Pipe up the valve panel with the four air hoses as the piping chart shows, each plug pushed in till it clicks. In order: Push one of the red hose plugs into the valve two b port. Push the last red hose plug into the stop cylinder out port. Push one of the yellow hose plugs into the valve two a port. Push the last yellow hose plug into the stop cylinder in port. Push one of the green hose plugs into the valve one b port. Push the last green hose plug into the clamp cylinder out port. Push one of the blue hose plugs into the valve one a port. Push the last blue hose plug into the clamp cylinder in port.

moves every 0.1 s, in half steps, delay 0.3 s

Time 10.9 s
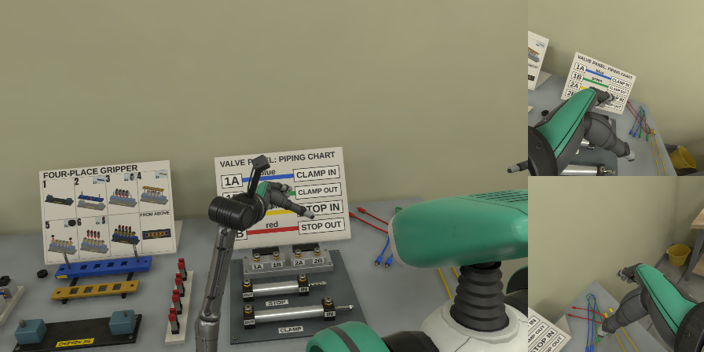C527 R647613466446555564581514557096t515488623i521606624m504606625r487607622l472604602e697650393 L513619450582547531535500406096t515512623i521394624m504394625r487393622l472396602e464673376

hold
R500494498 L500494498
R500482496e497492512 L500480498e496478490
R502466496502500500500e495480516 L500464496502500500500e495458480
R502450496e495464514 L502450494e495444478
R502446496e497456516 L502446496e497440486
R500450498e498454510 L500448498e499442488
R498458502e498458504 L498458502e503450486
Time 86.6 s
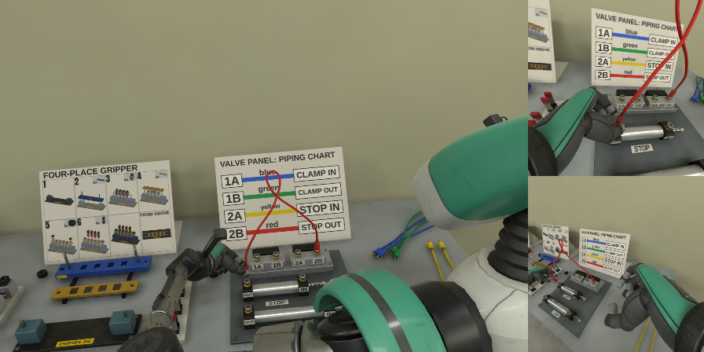C527 R594622463435574485477500597019t517523606i517570608m507544574r490540566l479539559e664657412 L478677465568571517524500403002t515466624i516442626m506455563r490457556l478458550e455627351

L500510500
L498512499
L498512499
L500510500
hold
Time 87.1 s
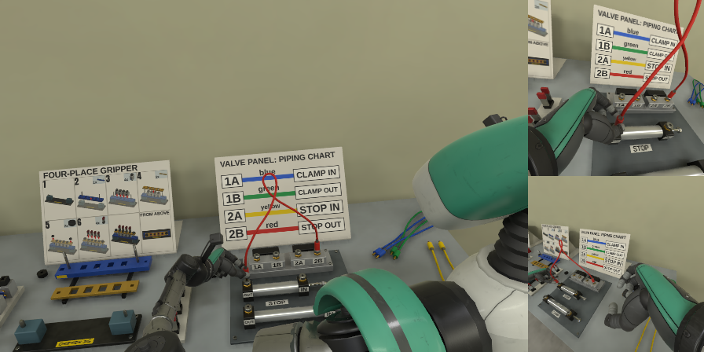C527 R594622463435574485477500597019t517523606i517570608m507544574r490540566l479539559e664657412 L478680465571568517524499403002t515466624i516442626m506455563r490457556l478458550e456629351

hold
hold
Lt503482494i503518492
L498504499i503519492
L498506499
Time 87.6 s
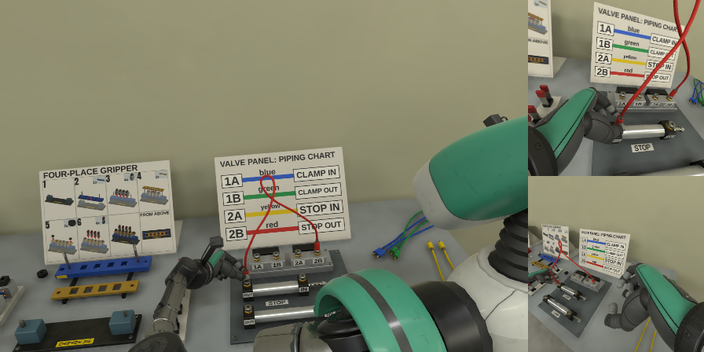C527 R594622463435574485477500597019t517523606i517570608m507544574r490540566l479539559e664657412 L478681466571568517524500403002t516466624i516442626m506455563r490457556l478458550e456630352

L501508498
L501510498t501481493
L501512498
L499512497
L499516496
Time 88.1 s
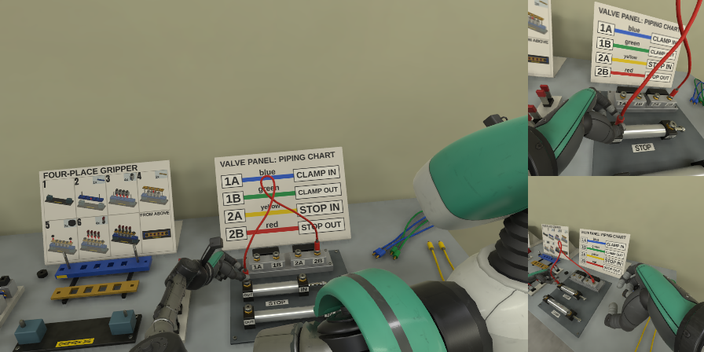C527 R594622463435574485477500597019t517523606i517570608m507544574r490540566l479539559e664657412 L478682466571568518524500403002t517466624i516442625m506455563r490457556l478458550e456631352

L501520496
L501522496t499482493
hold
L500520494
hold
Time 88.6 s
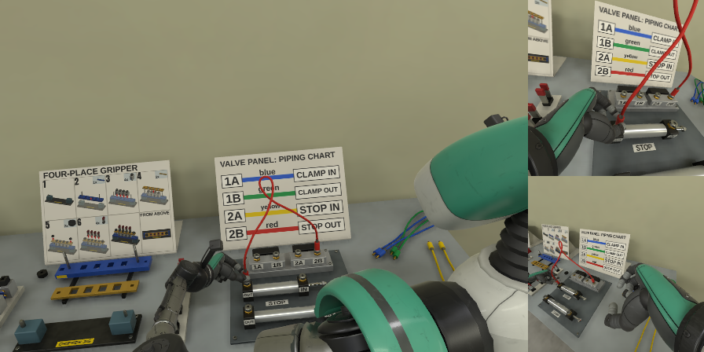C527 R594622463435574485477500597019t517523606i517570608m507544574r490540566l479539559e664657412 L478683466572567518524500403002t519466624i516442625m506455563r490457556l478458550e457632352

hold
Lt497482494
hold
hold
hold
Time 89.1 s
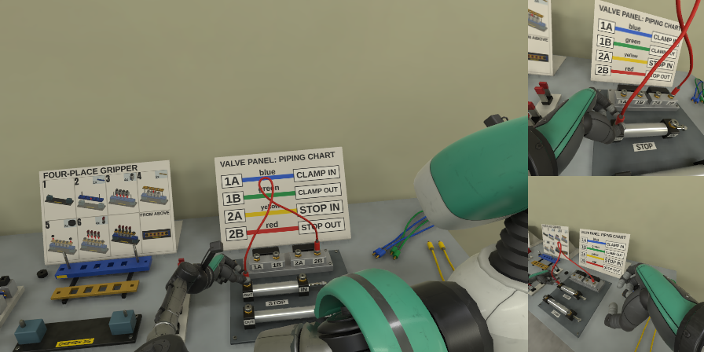C527 R594622463435574485477500597019t517523606i517570608m507544574r490540566l479539559e664657412 L478684466572567518524500403002t518465624i516442625m506455563r490457556l478458550e457632352

hold
L501512496e507516498
Le512532496
Le516540495
Le518542496
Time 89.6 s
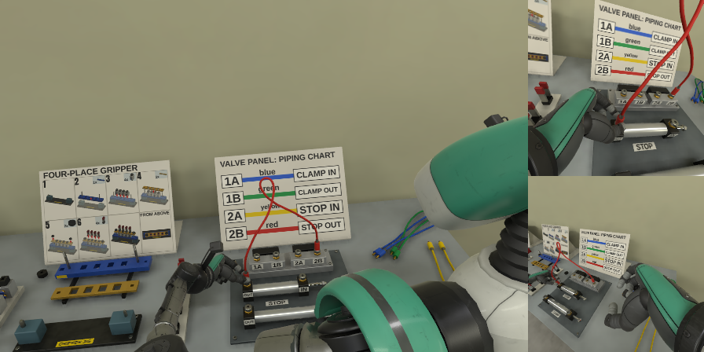C527 R594622463435574485477500597019t517523606i517570608m507544574r490540566l479539559e664657412 L478684466571568518524500403002t518466624i516442625m506455563r490457556l478458550e457633352

Le520542496
Le523544500
Le527546501
Lt497482494i503520492e530546504
Le532546505
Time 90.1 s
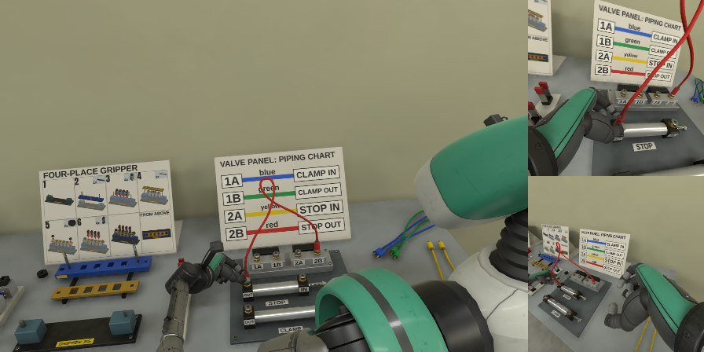C527 R594622463435574485477500597019t517523606i517570608m507544574r490540566l479539559e664657412 L478684466571568518524500403002t517466624i516442625m506455563r490457556l478458550e461641351

Le535546508
L499514497e529534508
Le515518505
hold
hold
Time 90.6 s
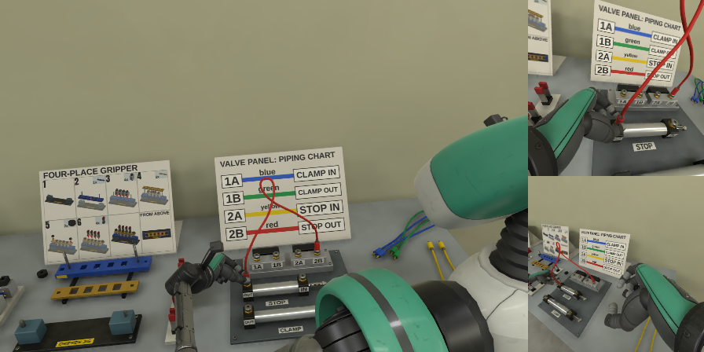C527 R594622463435574485477500597019t517523606i517570608m507544574r490540566l479539559e664657412 L478684466572567518524500403002t517466624i516442625m506455563r490457556l478458550e470654352

hold
L497502501500500500500
Lt496482493
hold
hold
L500500500
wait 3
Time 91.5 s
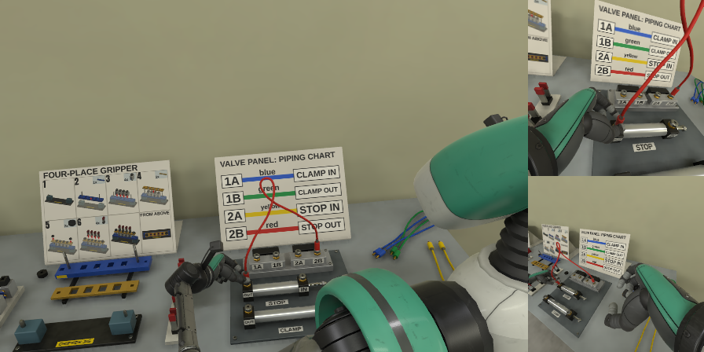C527 R594622463435574485477500597019t517523606i517570608m507544574r490540566l479539559e664657412 L478684466572567518524500403002t516466624i516442625m506455563r490457556l478458550e470654352

L500500500
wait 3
Lt498484494i503517493
Lt499493498i501507498
Lt500501500i500499500
Lt500501500
Lt500501500i500498500
Lt500502500i500498500
Lt499504500i499495500m500500501
Lt499506500i499493500m500500502r500502503l500501501
Lt499504500m500501507r500502507l501502505
